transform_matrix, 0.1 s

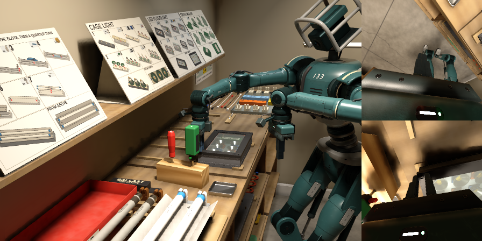R 588 -5 87, 0 0 -100, -50 -86 0, 17. L 369 277 141, -1 1 -100, 0 -100 -1, 0. Base. Camera 947 1518 675, -17 -94 -29, -98 19 -2
right matrix: 0.865 -0.502 0.004 0.588 -0.502 -0.865 -0.002 -0.005 0.005 0.000 -1.000 0.087; gripper: 0.017
left matrix: 1.000 0.003 -0.007 0.369 0.003 -1.000 0.005 0.277 -0.007 -0.005 -1.000 0.141; gripper: 0.000
base: 0.000 0.000 0.000

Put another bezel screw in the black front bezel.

right matrix: 0.865 -0.502 0.004 0.588 -0.502 -0.865 -0.002 -0.005 0.004 0.000 -1.000 0.095
left matrix: 1.000 0.003 -0.007 0.370 0.003 -1.000 0.005 0.277 -0.007 -0.005 -1.000 0.141
